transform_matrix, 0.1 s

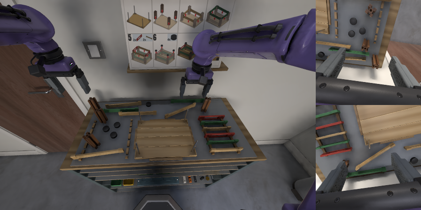R 528 -167 245, 0 0 -100, 0 100 0, 94. L 492 328 305, 0 0 -100, 0 100 0, 94. Base. Camera 132 0 591, 69 -1 -73, -1 -100 0
right matrix: -1.000 0.000 -0.002 0.528 0.000 1.000 -0.001 -0.167 0.002 -0.001 -1.000 0.245; gripper: 0.094
left matrix: -1.000 0.000 0.000 0.492 0.000 1.000 -0.002 0.328 0.000 -0.002 -1.000 0.305; gripper: 0.094
base: 0.000 0.000 0.000

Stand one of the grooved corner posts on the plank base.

right matrix: -1.000 0.000 0.000 0.527 0.000 1.000 0.000 -0.169 0.000 0.000 -1.000 0.245
left matrix: -1.000 0.000 0.001 0.492 0.000 1.000 0.000 0.326 -0.001 0.000 -1.000 0.306
base: 0.005 0.000 0.039
